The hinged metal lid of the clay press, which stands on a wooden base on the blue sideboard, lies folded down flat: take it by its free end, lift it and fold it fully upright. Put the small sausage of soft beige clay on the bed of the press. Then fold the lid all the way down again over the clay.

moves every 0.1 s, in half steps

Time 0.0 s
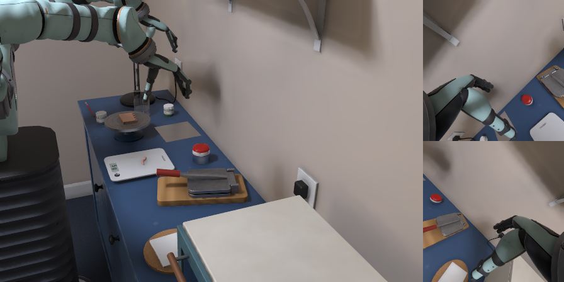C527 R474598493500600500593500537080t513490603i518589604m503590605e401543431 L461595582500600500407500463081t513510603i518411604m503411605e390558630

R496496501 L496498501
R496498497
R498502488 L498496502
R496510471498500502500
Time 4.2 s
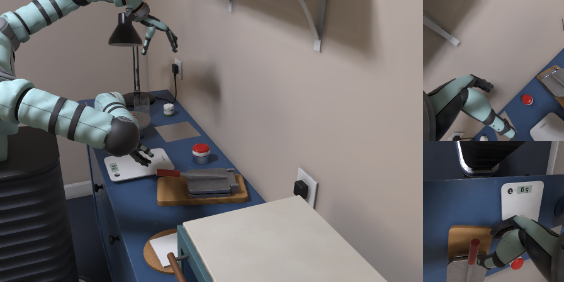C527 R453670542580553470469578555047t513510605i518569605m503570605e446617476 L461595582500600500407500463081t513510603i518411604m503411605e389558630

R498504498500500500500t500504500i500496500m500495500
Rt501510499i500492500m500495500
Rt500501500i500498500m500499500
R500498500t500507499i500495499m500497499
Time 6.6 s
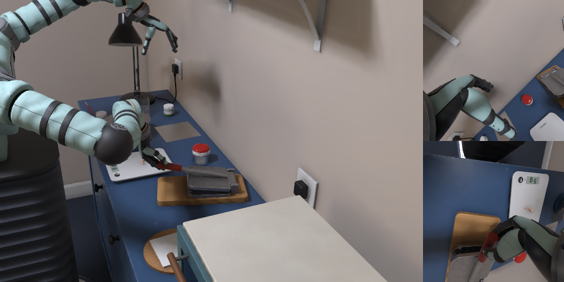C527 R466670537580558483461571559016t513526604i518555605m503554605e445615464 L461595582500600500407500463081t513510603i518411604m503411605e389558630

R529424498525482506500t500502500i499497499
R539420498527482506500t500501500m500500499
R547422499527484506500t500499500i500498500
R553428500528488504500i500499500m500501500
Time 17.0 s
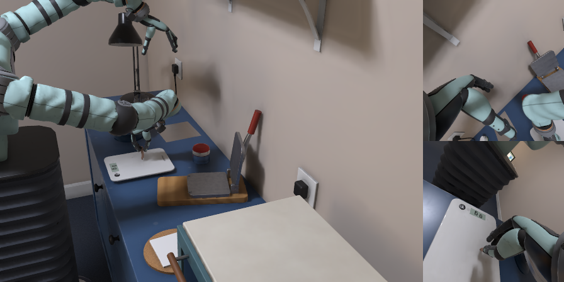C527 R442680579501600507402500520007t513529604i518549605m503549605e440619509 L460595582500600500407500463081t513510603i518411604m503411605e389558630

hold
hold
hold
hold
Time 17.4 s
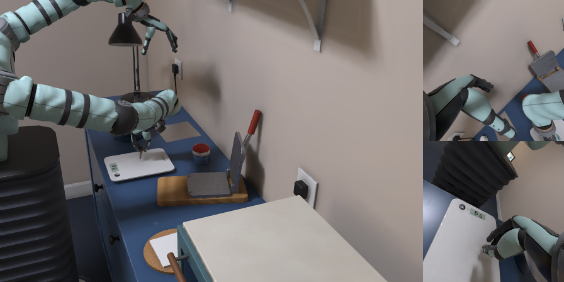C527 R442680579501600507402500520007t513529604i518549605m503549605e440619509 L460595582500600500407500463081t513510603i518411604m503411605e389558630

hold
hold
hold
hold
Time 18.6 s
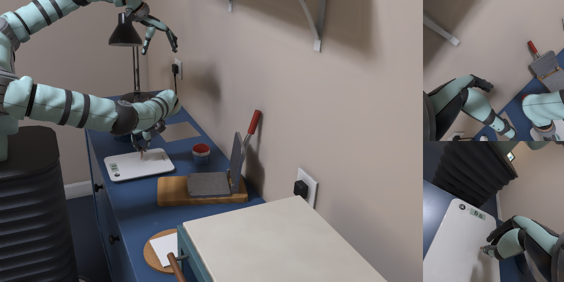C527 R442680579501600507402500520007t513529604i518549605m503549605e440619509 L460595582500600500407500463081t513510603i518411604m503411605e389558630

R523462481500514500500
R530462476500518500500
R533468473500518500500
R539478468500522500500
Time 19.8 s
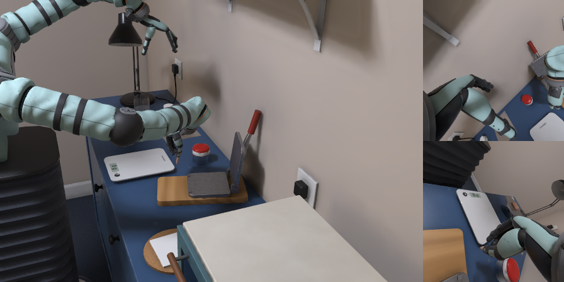C527 R475672557505600505435500576007t513529604i518549605m503549605e448613481 L461595582500600500407500463081t513510603i518411604m503411605e389558630

R561498457500538500500
R560500455500538498500
R559498457500538498500
R555498460500534500500
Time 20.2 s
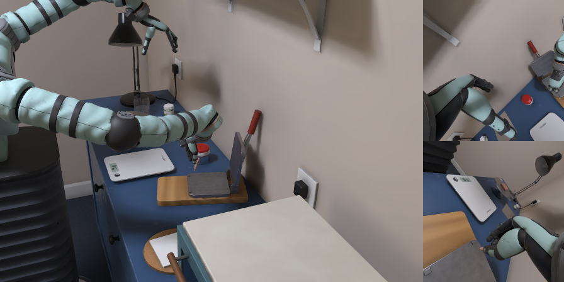C527 R489673547507600504460499591007t513529604i518549605m503549605e448613475 L461595582500600500407500463081t513510603i518411604m503411605e389558630

R550498463498530500500
R539498472498526498500
R525496482500518498500
R512496490
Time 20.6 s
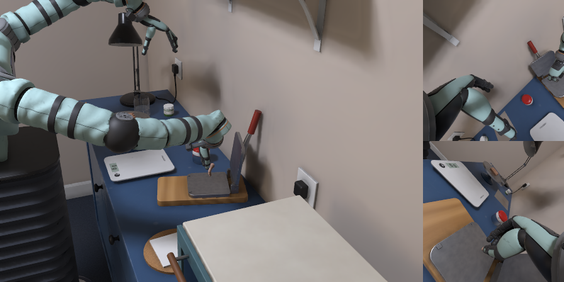C527 R498673540507600502478500597007t513529604i518549605m503549605e448612473 L461595582500600500407500463081t513510603i518411604m503411605e389558630

hold
hold
hold
R498496502500502500500
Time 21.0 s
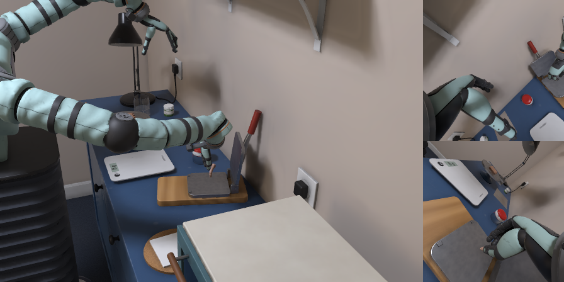C527 R499673540507600502478500598007t513529604i518549605m503549605e448613473 L461595582500600500407500463081t513510603i518411604m503411605e389558630

hold
R496496499
hold
hold
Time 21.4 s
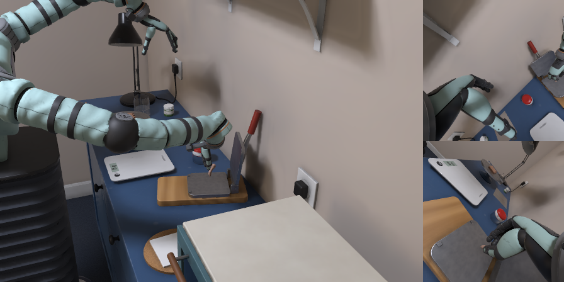C527 R499673540507600502479500598007t513529604i518549605m503549605e448613473 L461595582500600500407500463081t513510603i518411604m503411605e389558630

hold
hold
hold
hold
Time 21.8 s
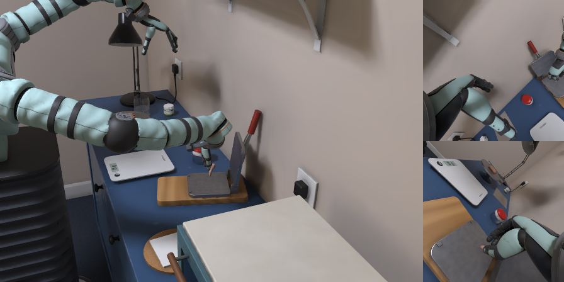C527 R499673540507600502479500598007t513529604i518549605m503549605e448613473 L461595582500600500407500463081t513510603i518411604m503411605e389558630

hold
hold
hold
hold
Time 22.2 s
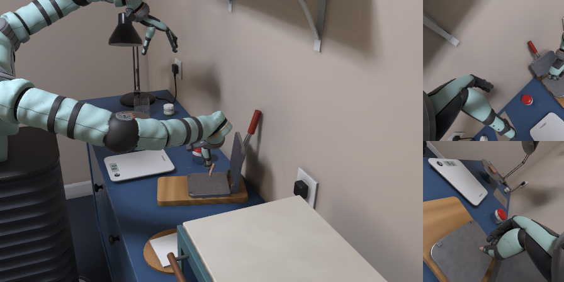C527 R499673540507600502479500598007t513529604i518549605m503549605e448613473 L461595582500600500407500463081t513510603i518411604m503411605e389558630

hold
hold
hold
hold
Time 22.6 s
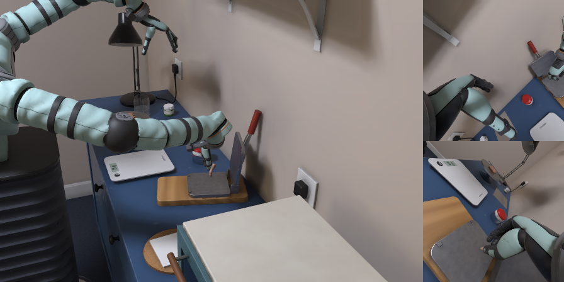C527 R499673540507600502479500598007t513529604i518549605m503549605e448613473 L461595582500600500407500463081t513510603i518411604m503411605e389558630

hold
hold
hold
hold
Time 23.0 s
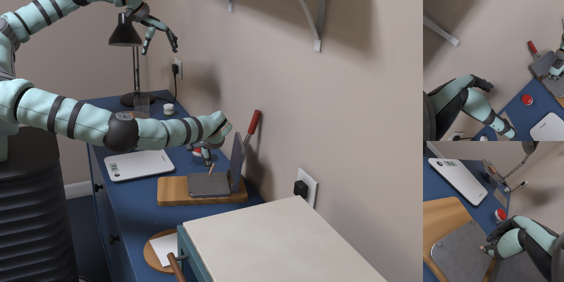C527 R499673540507600502479500598007t513529604i518549605m503549605e448613473 L461595582500600500407500463081t513510603i518411604m503411605e389558630

hold
hold
hold
R495506493
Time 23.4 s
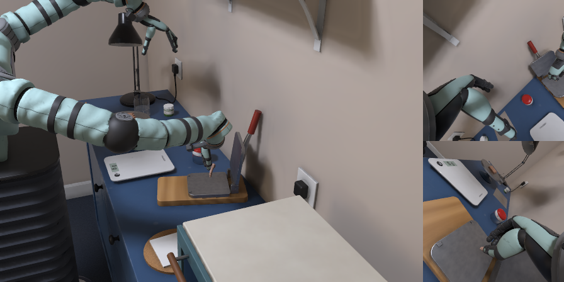C527 R499673540507600502479500598007t513529604i518549605m503549605e448613473 L461595582500600500407500463081t513510603i518411604m503411605e389558630

R494514489
R493516491
R495514493
R496512497
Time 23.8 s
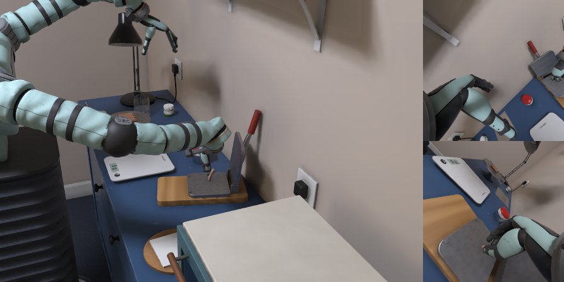C527 R498677538507600502479499598007t513529604i518549605m503549605e447615472 L461595582500600500407500463081t513510603i518411604m503411605e389558630

R496512499
R496512501
R496510501t500497500i500503500m500503500
Rt500491500i500509500m500509500
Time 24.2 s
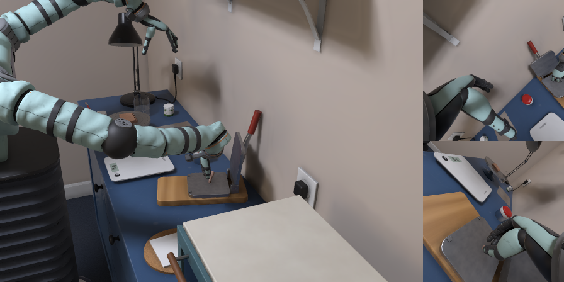C527 R498680538507600502479500598008t513529604i518550605m503550605e446617473 L461595582500600500407500463081t513510603i518411604m503411605e389558630

R498500500m500509500
hold
R496498499
Re503494507
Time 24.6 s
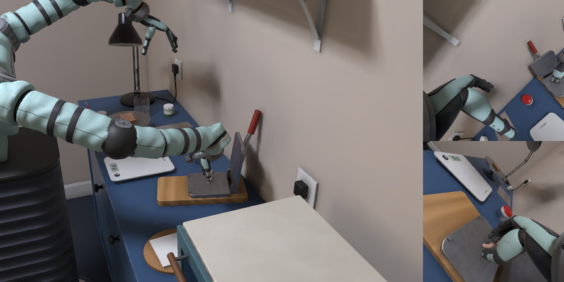C527 R498681538507600502479500598025t513521604i518558605m503558605e446617473 L461595582500600500407500463081t513510603i518411604m503411605e389558630

R498494502
R497482504
R495468503
R495462503
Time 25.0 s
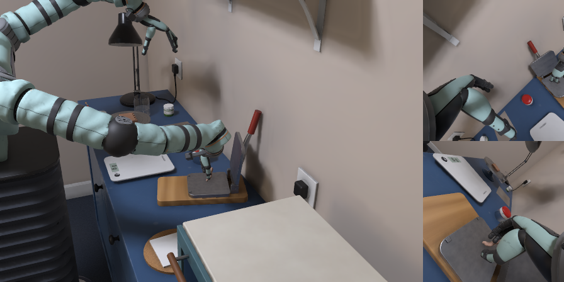C527 R498678538507600502479500598025t513521604i518558606m503559605e447614472 L461595582500600500407500463081t513510603i518411604m503411605e389558630

R495466503
R495478503
hold
hold
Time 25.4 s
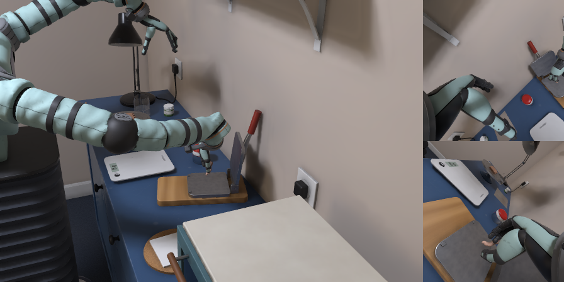C527 R498673539507600502479500598025t513521604i518558606m503559605e448612471 L461595582500600500407500463081t513510603i518411604m503411605e389558630

hold
hold
hold
R496494501
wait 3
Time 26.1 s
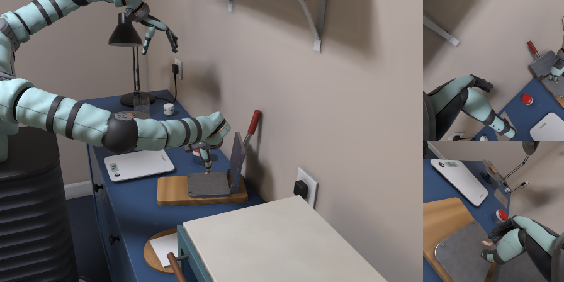C527 R498673539507600502479500598025t513521604i518558606m503559605e448612471 L461595582500600500407500463081t513510603i518411604m503411605e389558630

L497516493492496497500t500495501i500505501m500506500
L498538488485492492500t500489501i500511501m500511500
L500556484478488488500t500489501i500512501m500512500
L501570480472486487500t500488500i500511500m500512500
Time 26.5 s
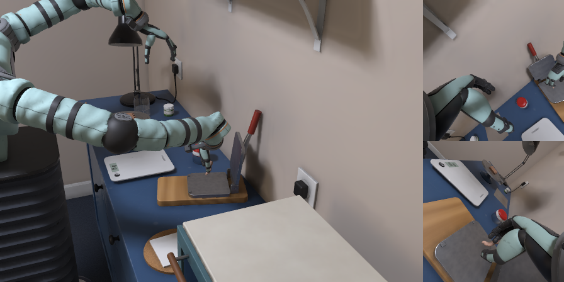C527 R498673539507600502479499598025t513521604i518558606m503559605e448612471 L461603579505599490409501458067t513501605i518421606m503420605e390563633

L502576476470486485500t500489500i500511500m500512500
L502578474470484485500t500489500i500511500m500512500
L502580474470484485500t500488500i500511500m500512500
L502580474470484485500t500489500i500510500m500507500
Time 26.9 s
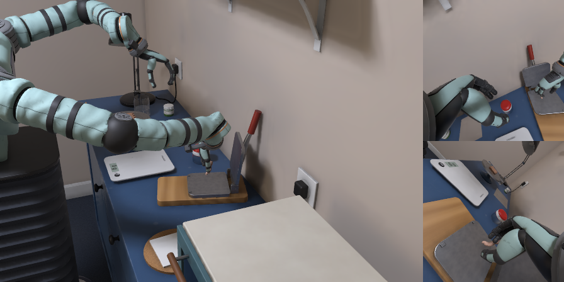C527 R498673539507600502479500598025t513521604i518558606m503559605e448612471 L463621573518593469415499447040t513488605i518435606m504435605e392576636

L502580474470484485500i500506500m500505500
L504580474468484485500t500497500i500503500m500504500
L508578473468484485500t500499499i500503499m500502499
L516576474470484485500t501491498i500507498m500504499
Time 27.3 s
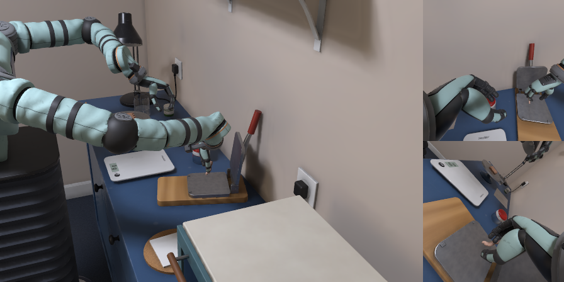C527 R498673539507600502479500598025t513521604i518558606m503559605e448612471 L465638566533581452422494438027t513481605i518441605m504441605e393595636

L524574473474486486500t500499500i500500499m500501500e497604477
L530570474478488486500i500498501e491622466
L538568476481490489500e483626453
L546566475483490489500e481618438
